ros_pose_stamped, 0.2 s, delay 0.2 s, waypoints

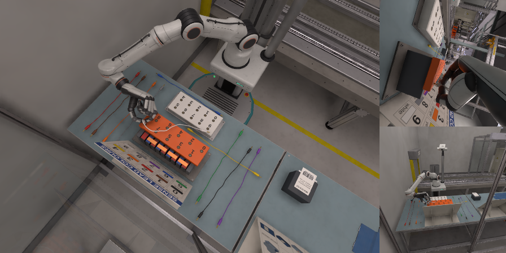R 721 -172 158, 72 57 -39, -62 78 1, 0, tips 25 51 155, 26 77 157, 9 64 89, -15 61 80, -31 59 72. Base. Camera 942 165 1113, -32 -14 -94, -54 84 5
pose: {position: {x: 0.7209, y: -0.1722, z: 0.1582}, orientation: {x: -0.271, y: 0.789, z: 0.186, w: 0.519}}
gripper: {position: 0.0000}
thumb: {thumb_x: 0.0250, thumb_y: 0.0510, thumb_z: 0.1552}
index: {index_x: 0.0261, index_y: 0.0768, index_z: 0.1571}
middle: {middle_x: 0.0089, middle_y: 0.0636, middle_z: 0.0892}
ring: {ring_x: -0.0147, ring_y: 0.0609, ring_z: 0.0795}
little: {little_x: -0.0313, little_y: 0.0591, little_z: 0.0720}
base: {forward: 0.0000, left: 0.0000, turn_left: 0.000}

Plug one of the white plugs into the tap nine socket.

pose: {position: {x: 0.7207, y: -0.1719, z: 0.1525}, orientation: {x: -0.270, y: 0.789, z: 0.187, w: 0.518}}
thumb: {thumb_x: 0.0280, thumb_y: 0.0690, thumb_z: 0.1452}
index: {index_x: 0.0301, index_y: 0.0598, index_z: 0.1461}
middle: {middle_x: 0.0088, middle_y: 0.0637, middle_z: 0.0898}
ring: {ring_x: -0.0141, ring_y: 0.0606, ring_z: 0.0797}
little: {little_x: -0.0305, little_y: 0.0591, little_z: 0.0718}
base: {forward: -0.0001, left: 0.0003, turn_left: 0.000}
